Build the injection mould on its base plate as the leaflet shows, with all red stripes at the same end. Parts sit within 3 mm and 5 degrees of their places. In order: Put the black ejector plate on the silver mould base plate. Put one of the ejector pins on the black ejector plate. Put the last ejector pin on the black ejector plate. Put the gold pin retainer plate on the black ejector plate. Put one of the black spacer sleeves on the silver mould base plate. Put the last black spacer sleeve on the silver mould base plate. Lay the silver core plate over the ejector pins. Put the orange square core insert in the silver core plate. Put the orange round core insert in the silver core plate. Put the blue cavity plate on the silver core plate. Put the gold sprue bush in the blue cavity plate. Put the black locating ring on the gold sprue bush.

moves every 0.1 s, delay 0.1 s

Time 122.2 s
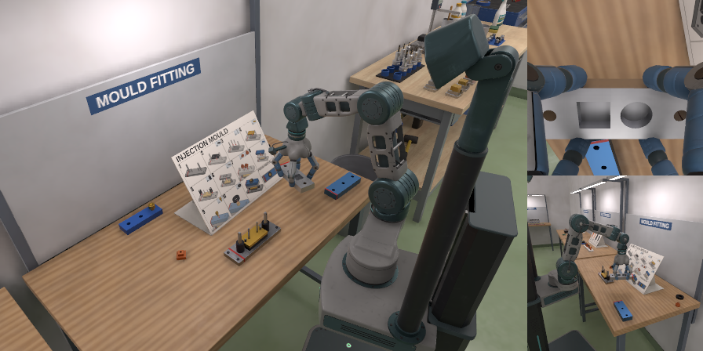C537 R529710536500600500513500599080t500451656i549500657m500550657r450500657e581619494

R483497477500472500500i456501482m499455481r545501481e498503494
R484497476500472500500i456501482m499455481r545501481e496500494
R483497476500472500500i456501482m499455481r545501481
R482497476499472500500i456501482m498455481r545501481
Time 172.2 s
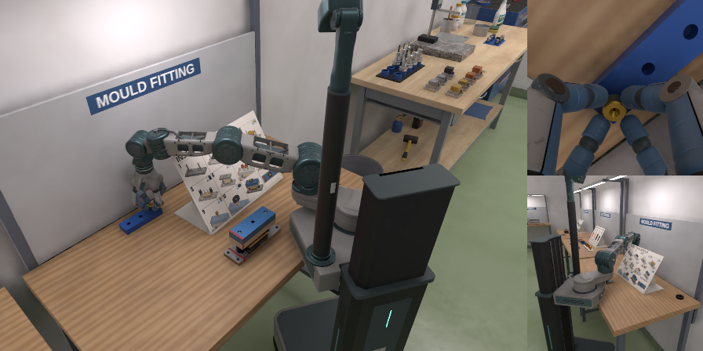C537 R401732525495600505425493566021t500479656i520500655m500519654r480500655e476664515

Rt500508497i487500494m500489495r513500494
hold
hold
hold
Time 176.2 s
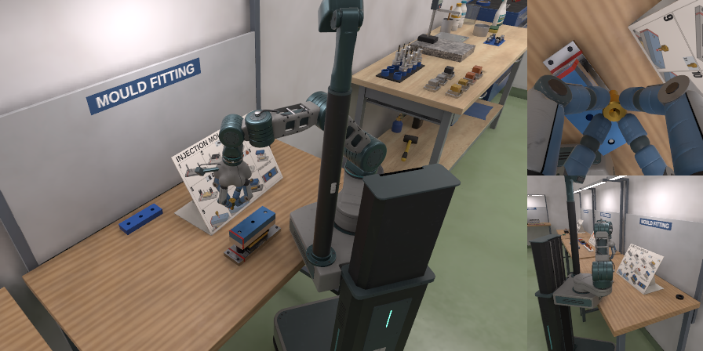C537 R482702490496600508552495585019t500480655i519500655m500518654r481500655e550631512

R533517491497513495500e516488510
R526515493497511496500e510492507
R517511496498507497500e505495505
R507505499499503498500
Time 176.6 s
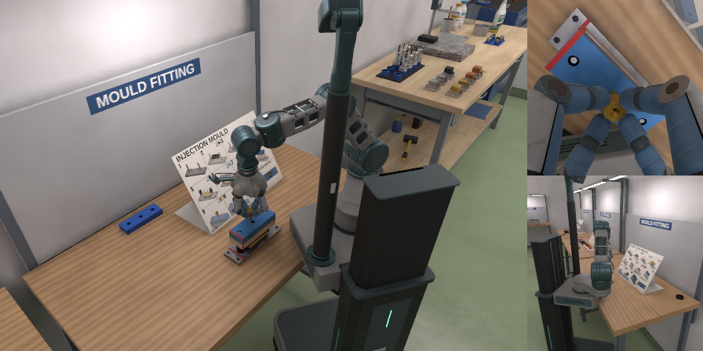C537 R494708487503600505565494576019t500480655i519500655m500518654r481500655e555627515

hold
hold
hold
R500500500499500500500
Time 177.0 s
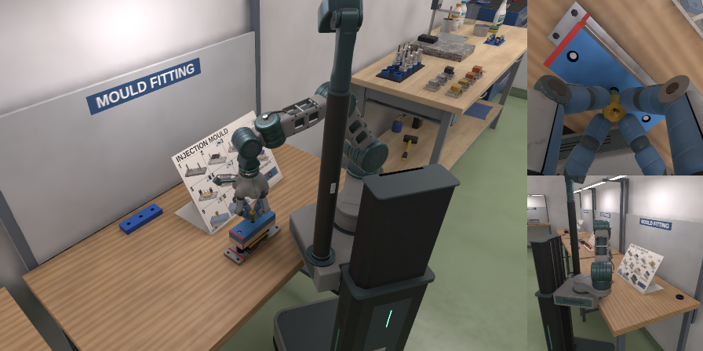C537 R494708487504600505566494575019t500480655i519500655m500518654r481500655e555628515

R500500501499500501500
R501501501499500501500
Re500495504
R500502500
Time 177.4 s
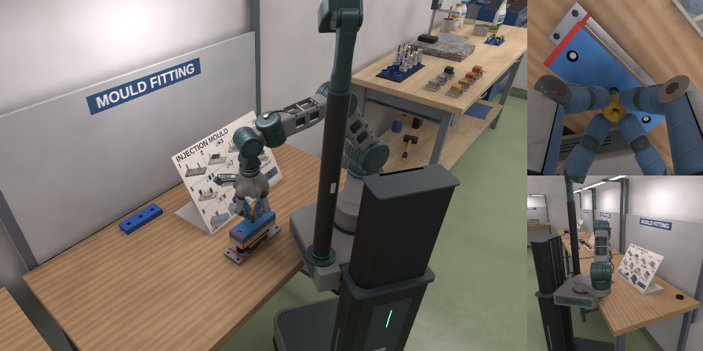C537 R495709487503600504566495575019t500480655i519500655m500518654r481500655e555627516

R499504501
R500506500
R500505500
R500505500
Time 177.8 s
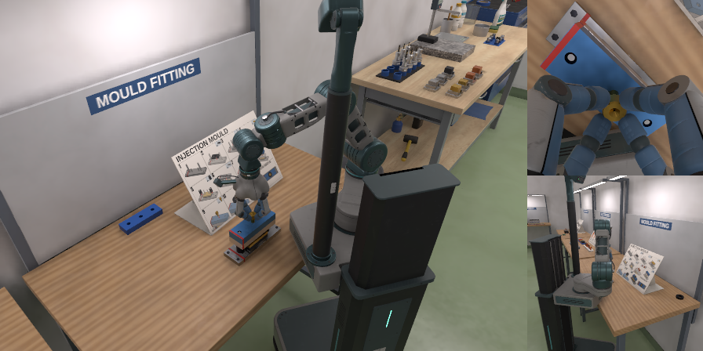C537 R494711488503600504566495575019t500480655i519500655m500518654r481500655e554627516

R501505500e498498502
R501505500e498497502
R500506500e498499501
R500506500
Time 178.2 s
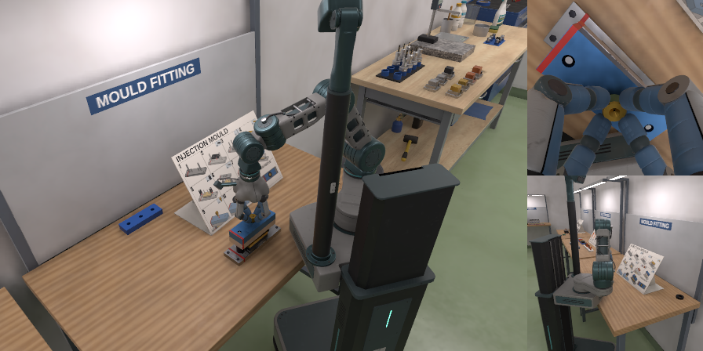C537 R494714488503600504566495575019t500480655i519500655m500518654r481500655e554626517

R500505500
R500504500
hold
hold
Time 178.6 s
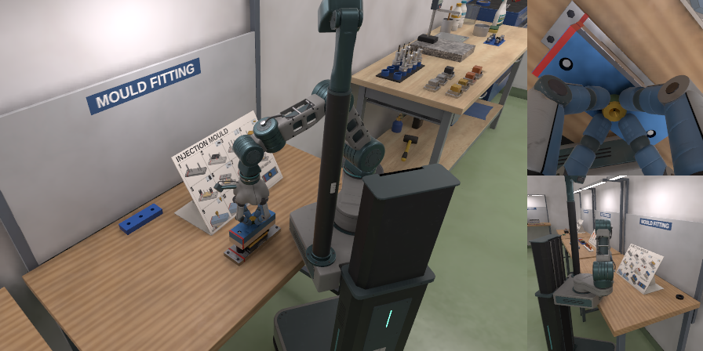C537 R494715488503600504566495575019t500480655i519500655m500518654r481500655e553627516

Rt500506497i489499494m500491496r512499494
Rt500503499i495500498m500496499r505500498
Rt500499500i501500500m500501500r499500500e499497502
R500499500i501500500r499500500
Ri499500500
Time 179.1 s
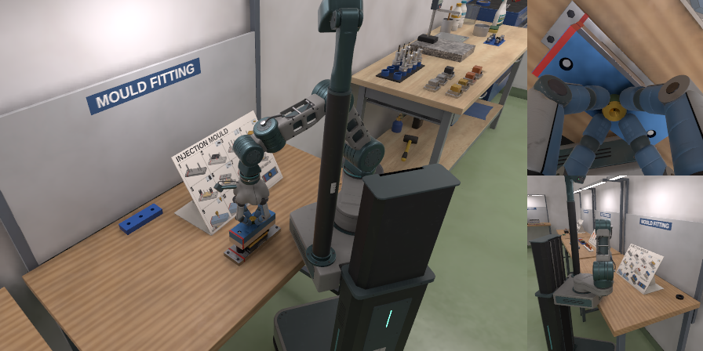C537 R494715488503600504566495575022t500479656i520500655m500519655r480500656e553626517

R501491501500500501500t500499500i501500500m500501500r499500500e501493506
R501480503499500502500t500494500i506500500m500506500r494500500e506487511
R504471515497500505500t500481501i519500501m500518502r482500501e521482519
R510468531495500510500m500518502r482500501e542480527
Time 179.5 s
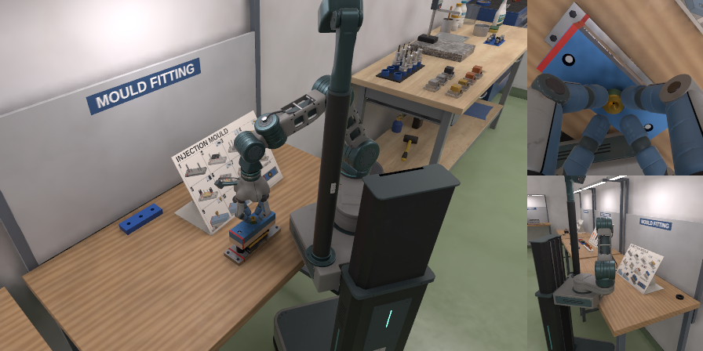C537 R494709489500600502566498575030t500474656i524500655m500523655r476500656e557621522

R514474546495500513500t500489501i513500501m500514502r487500501e555482530
R515483555496500514500i506500501r493500501e560488525
R514491559499500514500i503500501m500504501
R514496561502501513500t500499500
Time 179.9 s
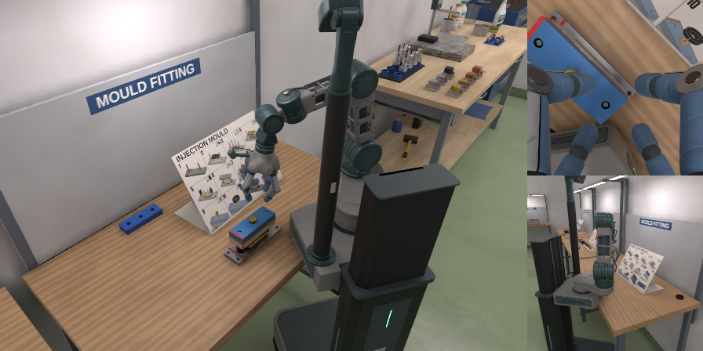C537 R499700509481598495564516575061t500459657i540500657m500539657r460500657e582615532

R514500561504501511500
R513501561506501510500
R514501560508501509500
R515501560510502508500
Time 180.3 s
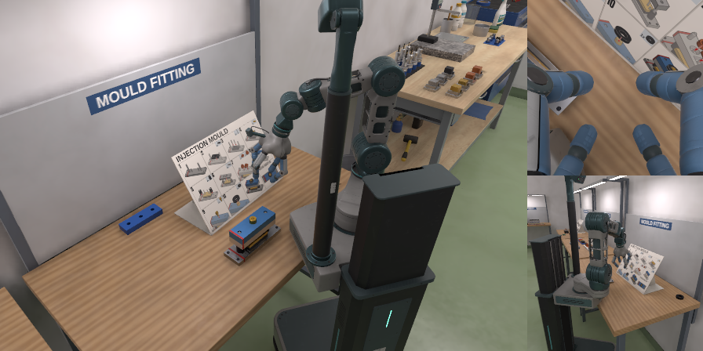C537 R505699536464593502561522576063t500459657i541500657m500541658r459500657e598615530

R516502559511503507500
R517502559512503507500
R519501558513503506500
R520501558513503504500
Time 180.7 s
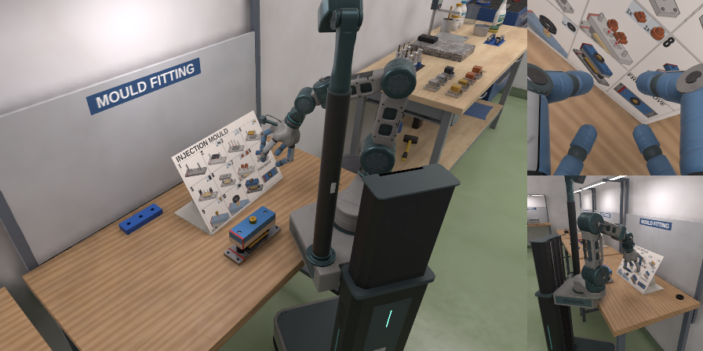C537 R512700562455587518562517577063t500458657i541500657m500541658r459500657e604615526

R520501558511503501500
R519501559510503498500
R515501559509503497500
R510502560508503497500
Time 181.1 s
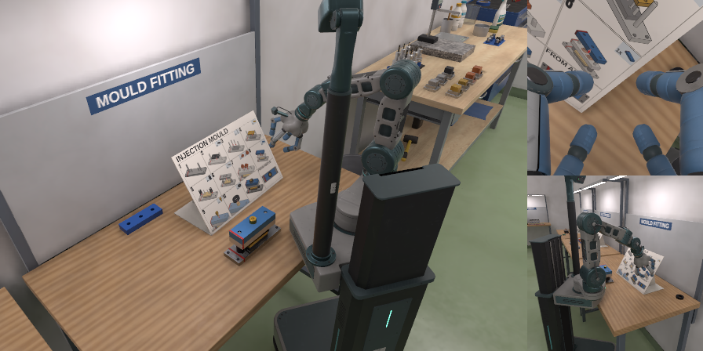C537 R520700588455583533564505576063t500458657i541500657m500541658r459500657e600615528

R501503561507502497500
R492505560506502498500
R482510557506502499500
R473516551506502499500
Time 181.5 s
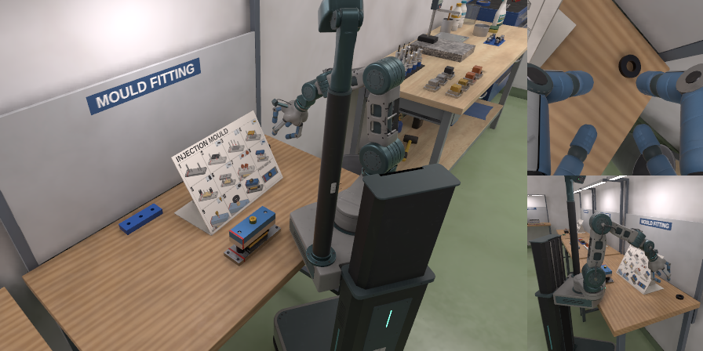C537 R520702614459581542567495574063t500458657i541500657m500541658r459500657e588617541

R472528539505502499500
R478541524503501500500e470520531
R487541511
R495534502
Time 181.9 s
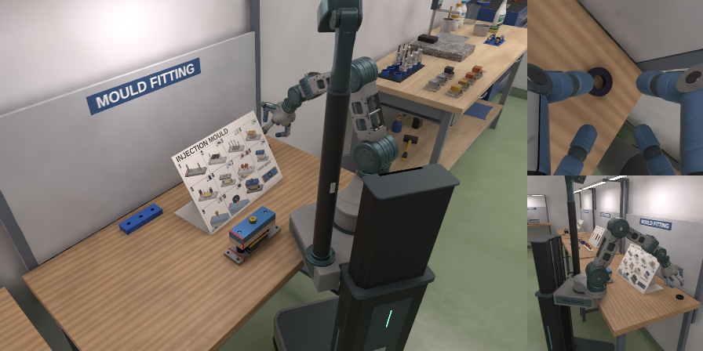C537 R511716630461580546568491573063t500458657i541500657m500541658r459500657e575625555

R497521498
R498509498
hold
hold
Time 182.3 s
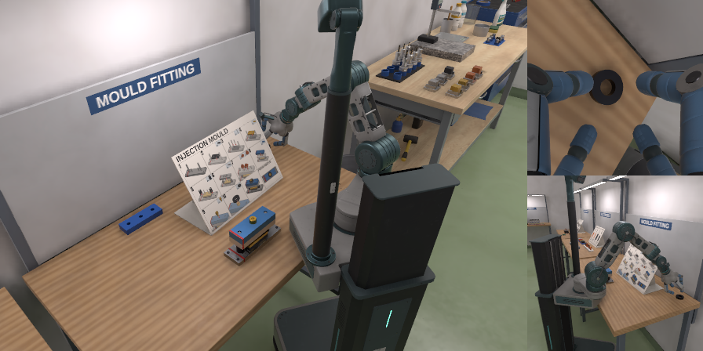C537 R510723630461579547568491573063t500458657i541500657m500541658r459500657e573627557

hold
hold
R497503504497498495500
R493506508493496490500
R489511513487493484500
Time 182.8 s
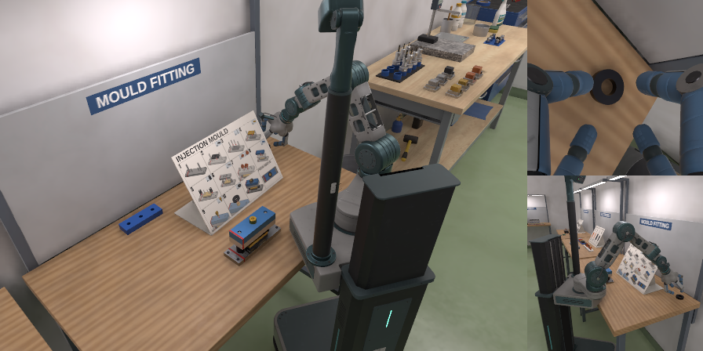C537 R509724631464582544566490575063t500458657i541500657m500541658r459500657e570628560

R488514515483491480500
R488517515480489478500
R489519513480489479500
R493521509483491483500
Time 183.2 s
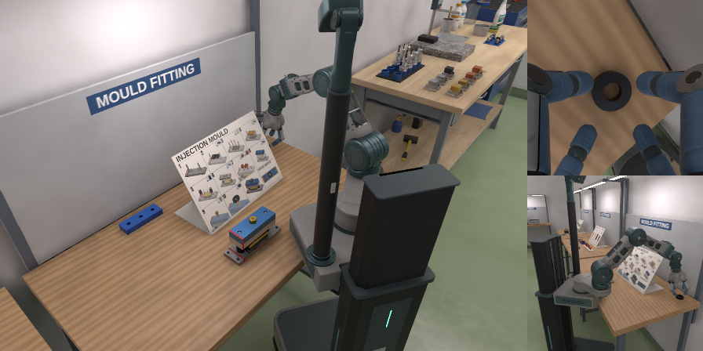C537 R505731636486598516551493586063t500458657i541500657m500541658r459500657e552640576

R497521504488494489500i499500500m500499500r501500500
R499516501494497494500t500503500i494500499m500494499r506500499
R500509500t500504500i495500500m500495500r505500500
R500504499t500504500i495500500m500495500r505500500
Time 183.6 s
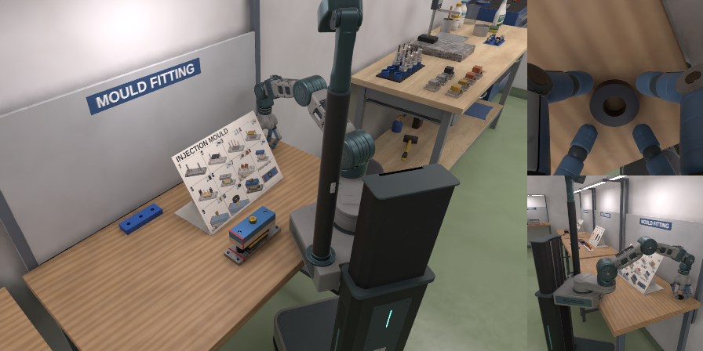C537 R504739637500600500544500590059t500460657i538500657m500538657r462500657e544650582

Rt500504500i496500500m500496500r504500500
Rt500504500i496500500m500495500r504500500
R500500500t500504500i496500500m500495500r504500500
Rt500504500i496500500m500495500r504500500
